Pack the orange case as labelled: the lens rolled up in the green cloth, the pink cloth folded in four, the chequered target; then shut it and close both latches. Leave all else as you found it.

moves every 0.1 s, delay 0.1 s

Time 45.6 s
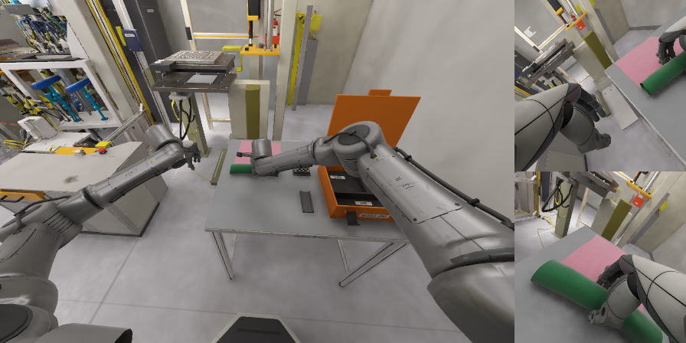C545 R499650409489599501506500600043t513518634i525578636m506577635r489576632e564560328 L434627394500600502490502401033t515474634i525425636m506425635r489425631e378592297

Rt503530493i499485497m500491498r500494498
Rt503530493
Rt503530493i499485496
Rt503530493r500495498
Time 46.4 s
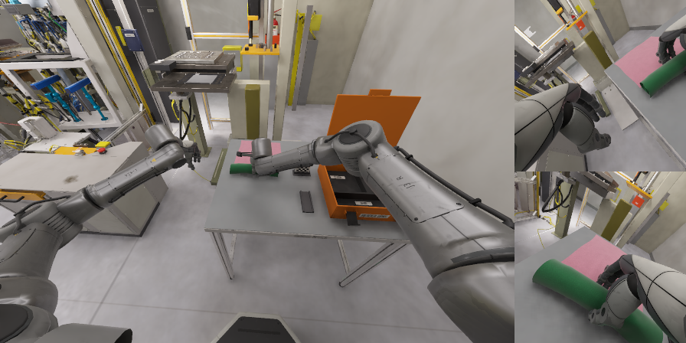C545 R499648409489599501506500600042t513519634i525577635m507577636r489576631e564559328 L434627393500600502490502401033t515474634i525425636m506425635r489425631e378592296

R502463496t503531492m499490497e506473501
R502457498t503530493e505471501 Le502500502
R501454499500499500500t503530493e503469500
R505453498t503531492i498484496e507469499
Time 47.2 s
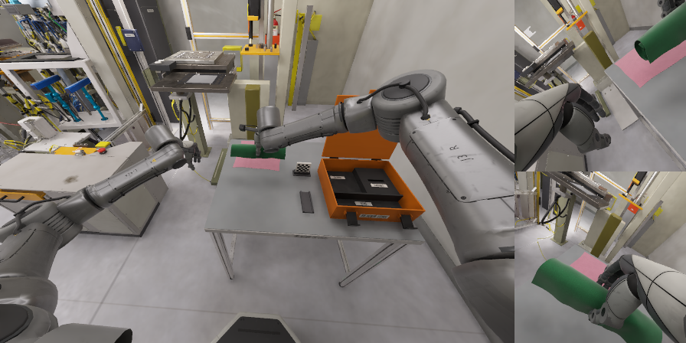C545 R506616406488599502505499600042t513519634i525577635m506577636r489576631e575534327 L434627393500600502490502401033t515474634i525425636m506425635r489425631e378592296

R548490477t503531492e543485486
R549496476498500500500t503531492
R549498475t503531492
R549499474t503531492
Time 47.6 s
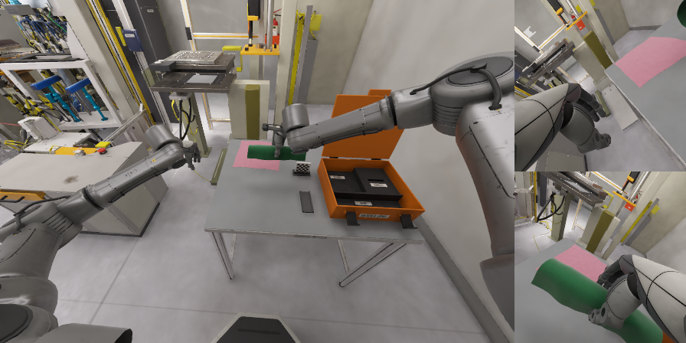C545 R526612396488599501506500600042t513518634i525577635m506577636r489576631e595526320 L433627394500600502490502401033t515474634i525425636m506425635r489425631e378592296

R550501474498500500500t503531492e540496478
R552501475t503531492e537495476
R553501475t503531492e540496471
R553500475t503531492e538497469
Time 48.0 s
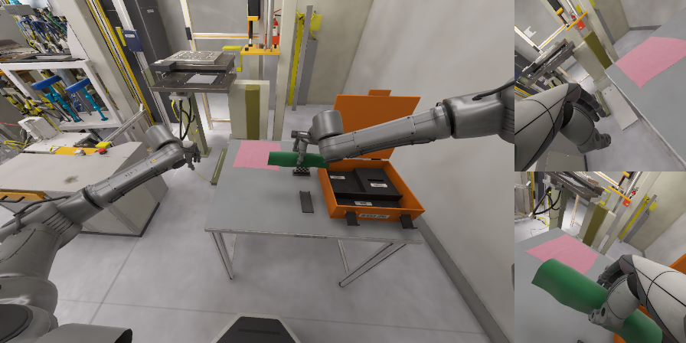C545 R547612385488599500506501600042t513518634i525577635m506577636r489576631e614525309 L433627394500600502490502401033t515474634i525425636m506425635r489425631e377592296

R552498475498501500500t503531492e534495468
R552498476t503531492e531495467
R551499477t503531492e528495466
R551499477499500500500t503531492
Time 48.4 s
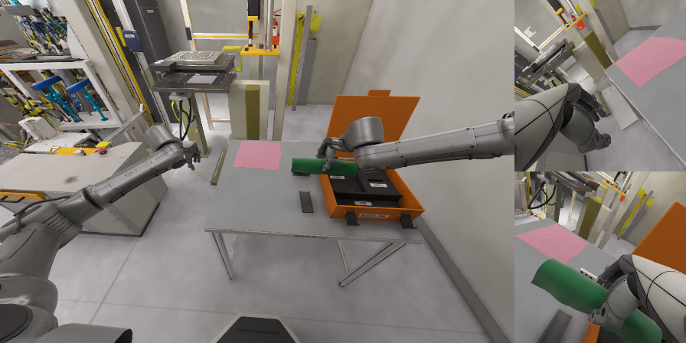C545 R570613375488599499507502600042t513518634i525577635m506577636r489577631e631523294 L433627394500600502490502401033t515474634i525425636m506425635r489425631e377592297

R550498477t503531492
R551498476498500500500t503531492
R551498476t503531492
R551498477t503531492e515494464
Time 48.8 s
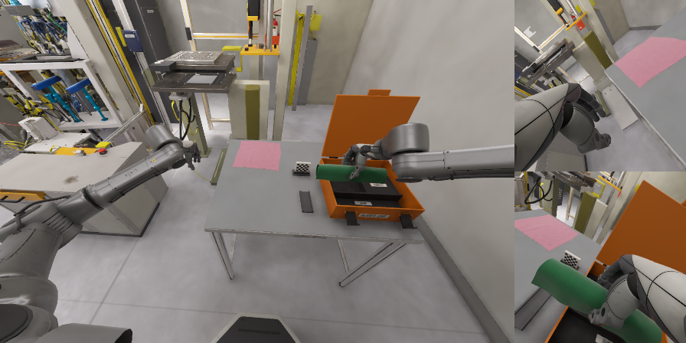C545 R592612364487599497506504600042t513518634i525577635m506577636r489577631e642522276 L433627394500600502490502401033t515474634i525425636m506425635r489425631e377592297

R550498478t503531492e511493467
R544501481499501500500t503531492
R536508483t503531492
R522515489t503531492e506510491
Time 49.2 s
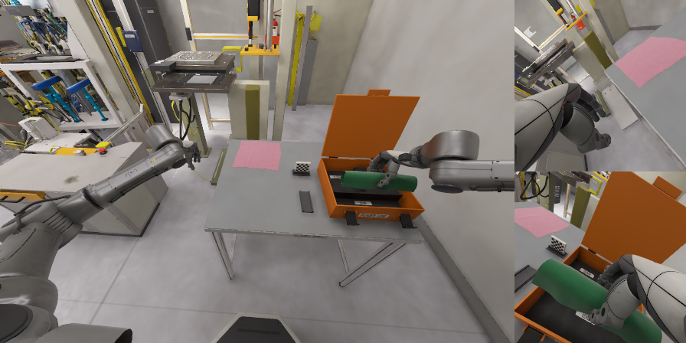C545 R613613356487599497507504600042t513518634i525577635m506577636r489577631e648520260 L433627394500600502490502401033t515474634i525425636m506425635r489425631e377592297

R507520495t503531492r500496499
R500516499499500499500t503531492
Rt503531492
Rt503531492
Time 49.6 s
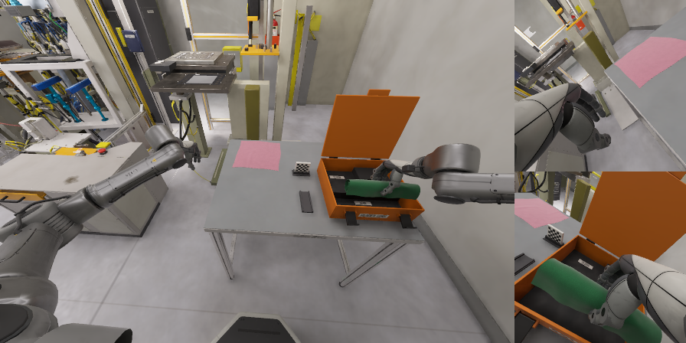C545 R617621354488599495507506600042t513518634i525577635m506577636r489577631e650524258 L433627394500600502490502401033t515474634i525425636m506425635r489425631e377592297

Rt503531492
Rt503531492
Rt503531492
Rt503531492
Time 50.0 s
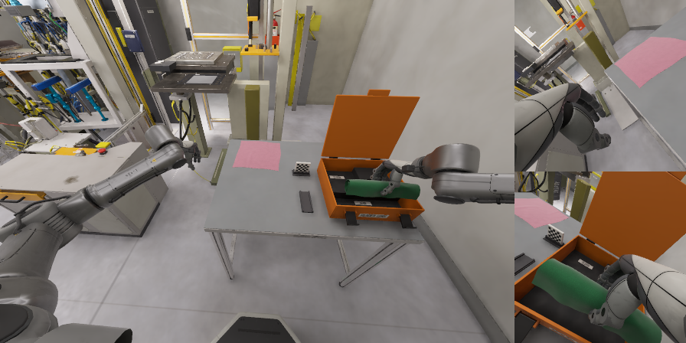C545 R617621354488599496507505600042t513518634i525577635m506577636r489577631e650524259 L433627394500600502490502401033t515474634i525425636m506425635r489425631e377592297

R498498500t503531492
Rt503531492
Rt503531493
Rt503531492
Rt503531492
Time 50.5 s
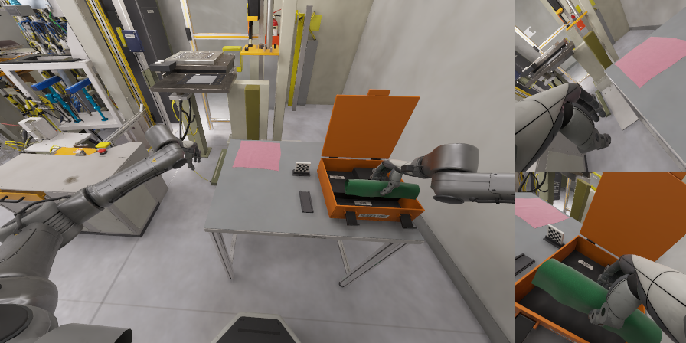C545 R616621354488599495507505600042t513518634i525577635m506577636r489577631e650524259 L433627394500600502490502401033t515474634i525425636m506425635r489425631e377592297

Rt503531492
Rt503531492
Rt503531492
Rt503531492
Rt503531492
Rt503531492r500496499
Rt503531492
Rt503531492
Rt503531492
Rt503531492
Rt503531492
Rt503531492
Rt503531492
Rt503531492
Rt503531492
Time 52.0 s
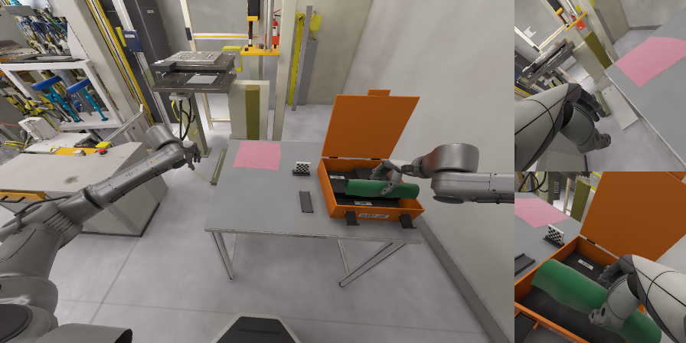C545 R616621354488599495507505600042t513518634i525577635m506577636r489577631e650524259 L433627394500600502490502401033t515474634i525425636m506425635r489425631e377592297

Rt503531492
Rt503531492
Rt503531492
Rt503531492
Rt503531492
Rt503531492
Rt503531492r500496499
Rt503531492
Rt503531492
Rt503531492
Rt503531492
Rt503531492
Rt503531492
Rt503531492
Rt503531492
Rt503531492
Rt503531492
Rt503531492
Rt503531492
R499499498t503531492
R499507497t503531492
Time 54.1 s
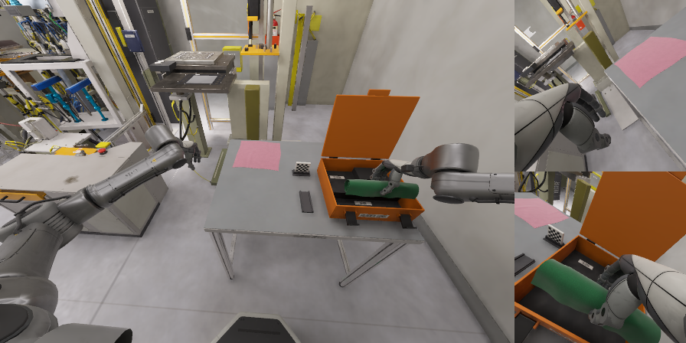C545 R616621354488599495507505600042t513518634i525577635m506577636r489577631e650524259 L433627394500600502490502401033t515474634i525425636m506425635r489425631e377592297

R499516497499500500500t503531492
R499521497498500500500t503531492r500496499
R499522497498500500500t503531492
R498521495t503531492
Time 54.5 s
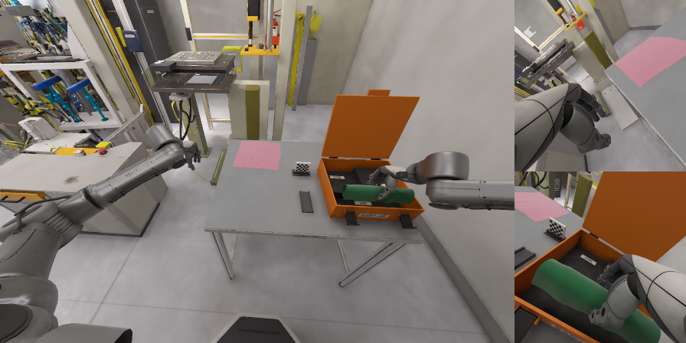C545 R616629353488599493507508599042t513518634i525577635m506577636r489577631e650528261 L433627394500600502490502401033t515474634i525425636m506425635r489425631e377592297

R498518493t503531492
R498515494t503531492
R498514495t503531492
R499512497t503531492
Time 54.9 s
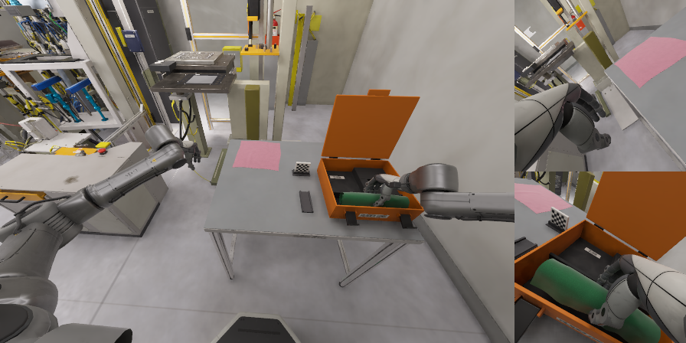C545 R616638351488599493507508599042t513518634i525577635m506577636r489577631e650533263 L433627394500600502490502401033t515474634i525425636m506425635r489425631e377592297

R499510498t503530493i499485496
Rt503528494i499486497m500490497r500497499
R500500497t503527494m500491497
R501499498t502522496i499490498m500493498r500498500
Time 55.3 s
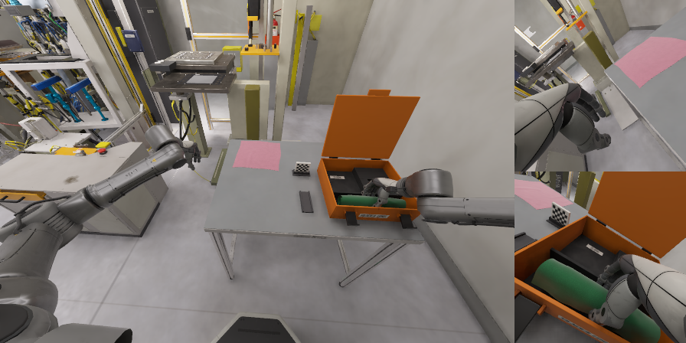C545 R616641351488599493507508599042t513519634i525577636m506578636r489578631e651537264 L433627394500600502490502401033t515474634i525425636m506425635r489425631e377592297

R501498498t501511499i500496499m500498499r500499500
Rt500503500i500502500m500502500r500502500
R501497498t501504499i500501499m500501499r500501500
R500496498t500500499i500504500m500504499r500504500
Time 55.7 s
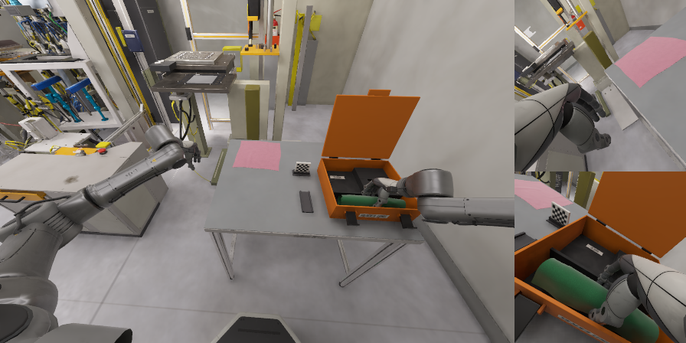C545 R616641351488599493507508599044t513520635i525580636m506580636r489580632e651537264 L433627394500600502490502401033t515474634i525425636m506425635r489425631e377592297

R499495498t500501499i500501500m500501499r500501500
Rt499496500i500504500m500503500r500504500
R500496499t499493500i500503500m500503500r500503500
R500488499t499492500
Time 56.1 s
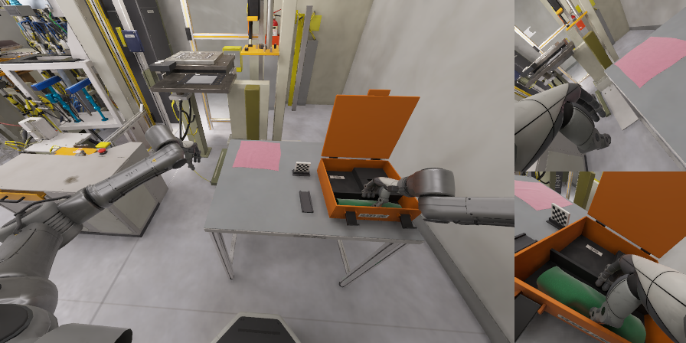C545 R616640351488599493507508599044t514522634i525583635m506583635r489583632e651536263 L433627394500600502490502401033t515474634i525425636m506425635r489425631e377592297

R499480498t499492500
R497475498t499493500
R494472499t500499500e497483499
R487472501501500499500t500502500e497484500
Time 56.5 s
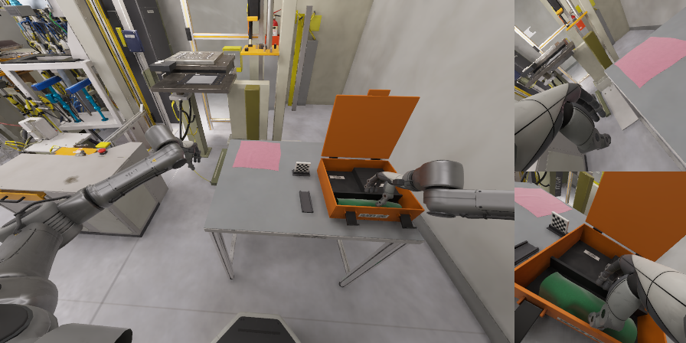C545 R615632351488599493507508599054t513514634i525584635m506585635r489585632e651531261 L433627394500600502490502401033t515474634i525425636m506425635r489425631e377592297

R477473503502499497500e496489505
R465475506502499495500t500502500
R456476509503500495500
R453477510503500495500
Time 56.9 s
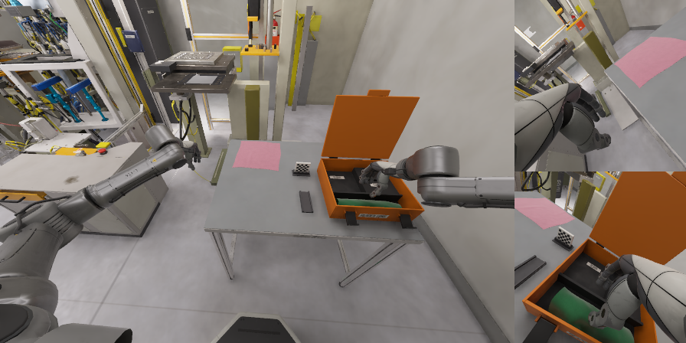C545 R604620353493600496507504600052t513516634i525584635m506585635r489585632e649526262 L433627394500600502490502401033t515474634i525425636m506425635r489425631e377592297

R456477510503500495500
R464481508503500496500e486493527
R474487504502499497500
R487492501
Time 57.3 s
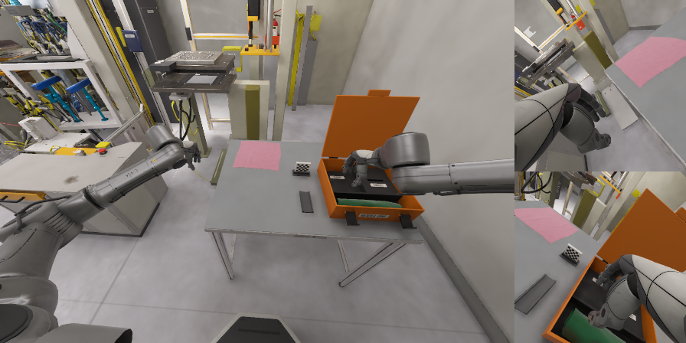C545 R587612358499600501507499600052t513517634i525584635m506585635r489585632e645524273 L433627394500600502490502401033t515474634i525425636m506425635r489425631e378592297

R496497499
hold
hold
hold
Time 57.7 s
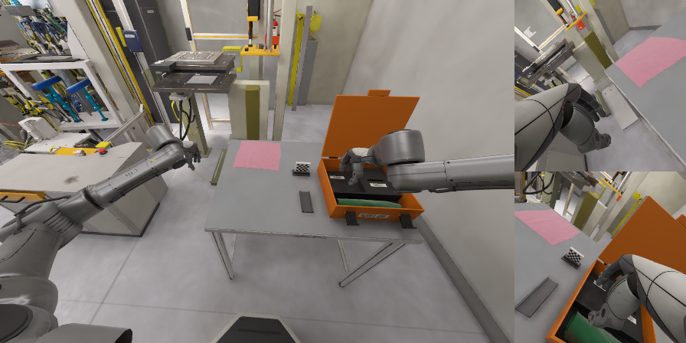C545 R585611358500600501506499600052t513517634i525584635m506585635r489585632e643523275 L433627394500600502490502401033t515474634i525425636m506425635r489425631e377592297

hold
hold
R501500498
hold
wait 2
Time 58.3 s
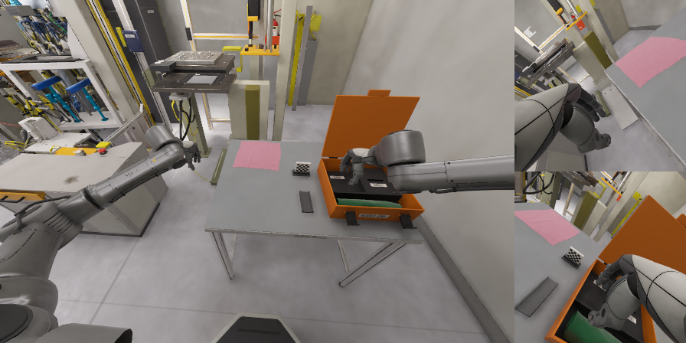C545 R585611358500600501506499600052t513517634i525584635m506585635r489585632e643524275 L433627394500600502490502401033t515474634i525425636m506425635r489425631e377592297

B503500500
B511500500
B523500500
B533500500
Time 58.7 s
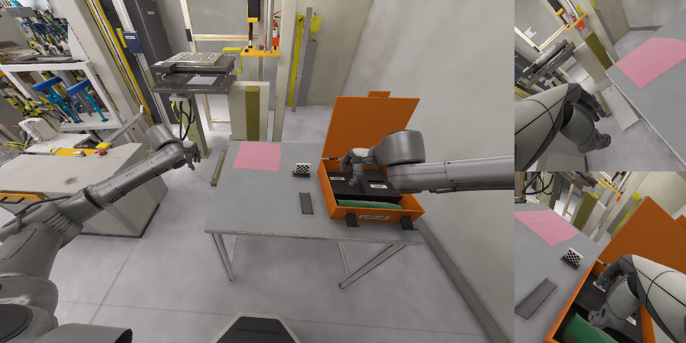C545 R585611359500600501506499600052t513517634i525584635m506585635r489585632e643524276 L433627395500600502490502401033t515474634i525425636m506425635r489425631e378592298

B540500500
B544500500
B543500500
B538500500
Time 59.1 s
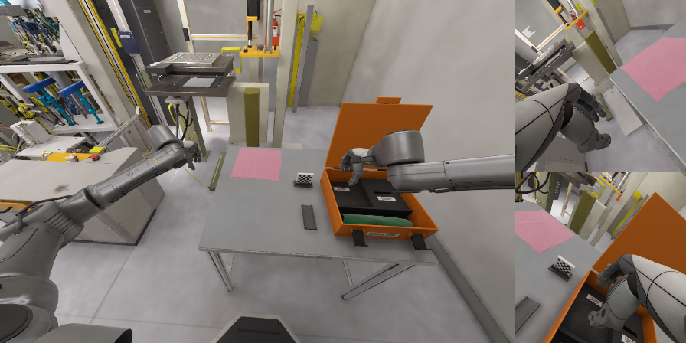C545 R585611358500600501506499600052t513517634i525584635m506585635r489585632e643524273 L433627394500600502490502401033t515474634i525425636m506425635r489425631e378592294

B530500500
B520500500
hold
hold
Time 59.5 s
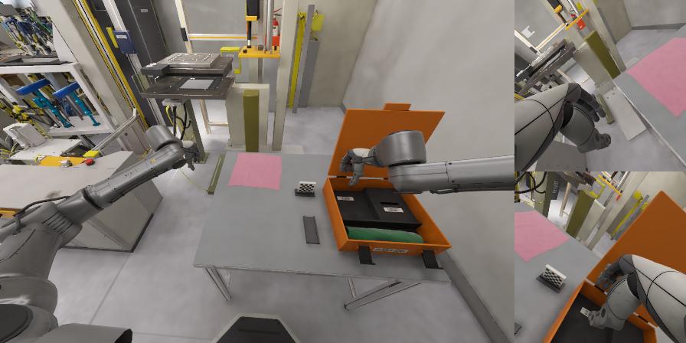C545 R585611357500600501506499600052t513517634i525584635m506585635r489585632e643523273 L433627393500600502490501401033t515474634i525425636m506425635r489425631e377592295

hold
hold
hold
hold
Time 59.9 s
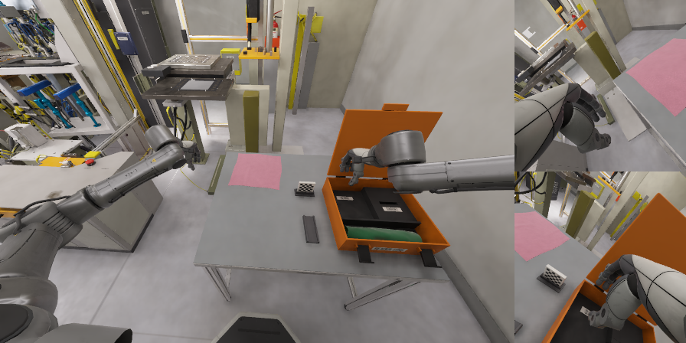C545 R585611358500600501506499600052t513517634i525584635m506585635r489585632e644524276 L433627394500600502490502401033t515474634i525425636m506425635r489425631e377592298

hold
hold
hold
hold
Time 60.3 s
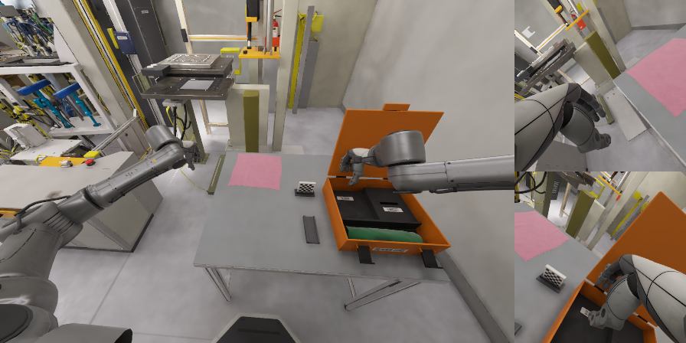C545 R585611358500600501506499600052t513517634i525584635m506585635r489585632e643524275 L433627394500600502490502401033t515474634i525425636m506425635r489425631e377592297

R490501496 L504501501t500501500i500499500m500499500r500498500
R478502493 L510502503t499505500i500495500m500495500r500495500
R465504489 L515502506t499508500i500492500m500492500r500492500
R455506485 L520502509t498510500i500490500m500490500r500490500
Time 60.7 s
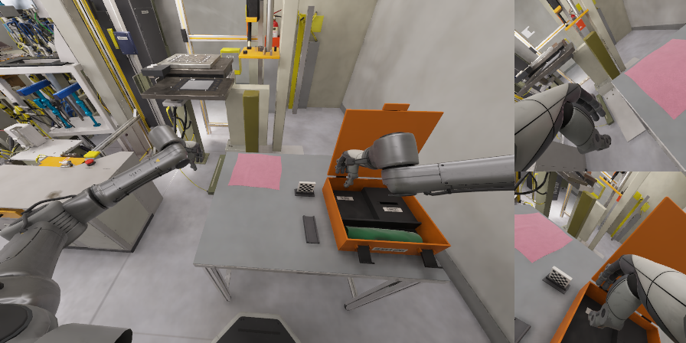C545 R579612356500600501506499600052t513517634i525584635m506585635r489585632e642524278 L436628395500600502490502401039t514477634i525422636m506422635r489421631e379593298

R450507484e478507536 L525503510500501500500t498510500i500490500m500490500r500489500
R449507486e473506539 L527504510t498511499i500489500m500489500r500489500
R450508491e468509541 L527503512501501500500t498511499i500489500m500489500r500490500
R451510497t500498500i500502500m500502500r500503500e465512541 L526503513m500492500r500493500
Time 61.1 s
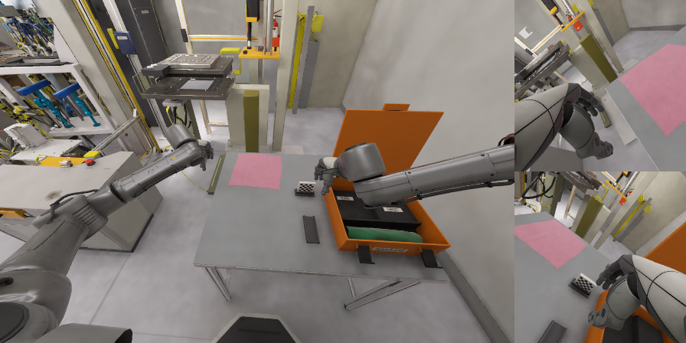C545 R557615350500600501506499600052t513517634i525584635m506585635r489585632e634527292 L447630400500600501489501401066t512490634i525408636m507408635r489407631e387595305

R456512510500500500500t499495500i500506500m500505500r500506500e461514539 L527504512
R463515524500501500500t499492500i500509500m500508500r500509500e463514534 L528505511500501500500
R474516536500502500500t498490500i500510500m500510500r500510500e468514527 L529505510
R484515544501502500500t499492500i500508500m500508500r500508500e472514521 L529503511
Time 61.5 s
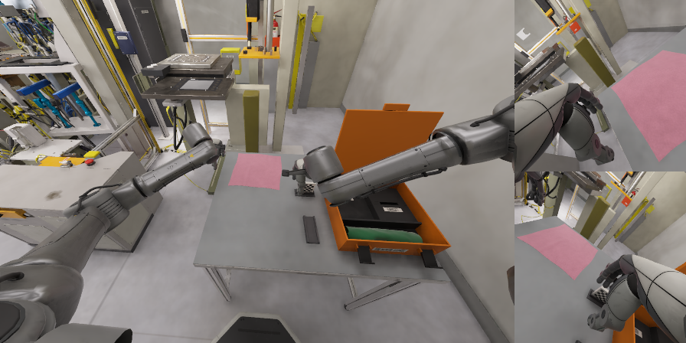C545 R539622358501600500508500600065t512510634i525592636m506591635r489593632e618533309 L460632405500600501488501401077t511496634i525403636m507402635r489402631e398597311

R488514546i500504500e476515517 L528503510501501500500
R488513545501502501500e475514516 L527503510
R489512547e474513515 L522505510
R489511549502502500500e471515515 L517507508
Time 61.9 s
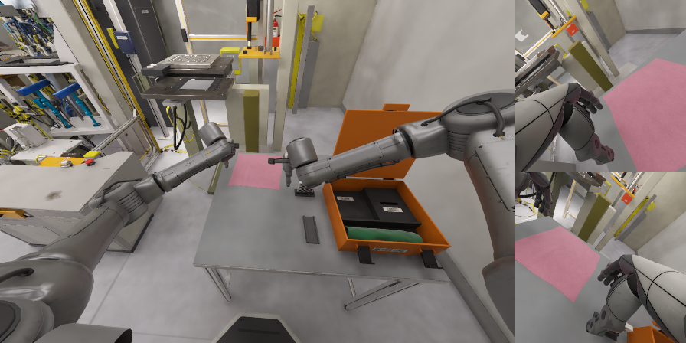C545 R533629378500600500511500599077t511504634i525598636m506598635r489599632e606539317 L471634410500600501487501401077t511496634i525403636m507402635r489402631e409597317

R489512548e470519514 L513509507
R489514544502502500500e469521513 L510510506
R493515535e473521510 L507512505
R496515526e479521507 L505512505
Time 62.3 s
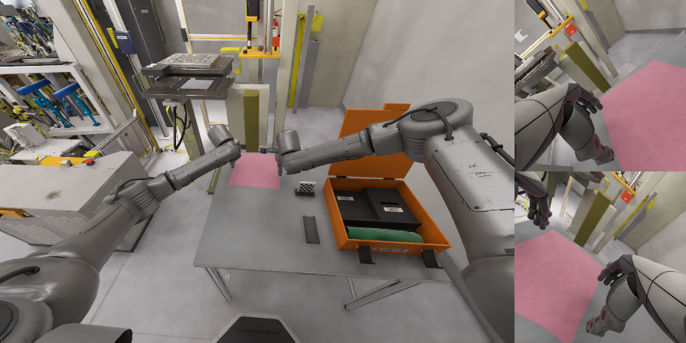C545 R528635398501600500513500599077t511504634i525598636m506598635r489599632e593545323 L477639414500600501487501401077t511496634i525403636m507402635r489402631e416598319

R498517519e483520504 L505513504
R498520514e484521503 L504513503
R499520511e487521501 L503511503
R500518508e490520500 L502509503
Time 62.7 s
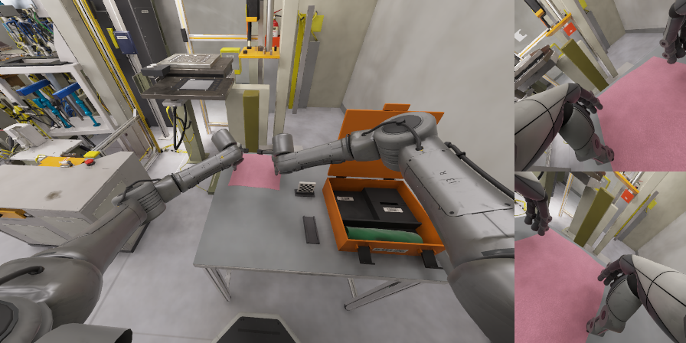C545 R526644406501600501513499599077t511504634i525598636m506598635r489599632e584553326 L479645416500600501487501401077t511496634i525403636m507402635r489402631e420599319

R501510504e493512500 L501504501
L501500499
hold
hold
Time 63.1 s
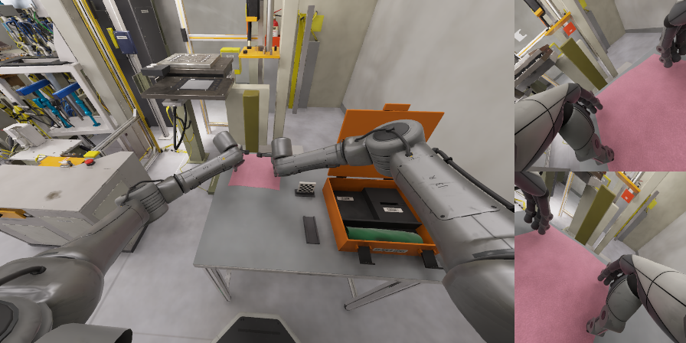C545 R526648408501600501513499599077t511504634i525598636m506598635r489599632e582557326 L479647417500600502487502401077t511496634i525403636m507402635r489402631e422600319

hold
hold
R501499500
R502499500
hold
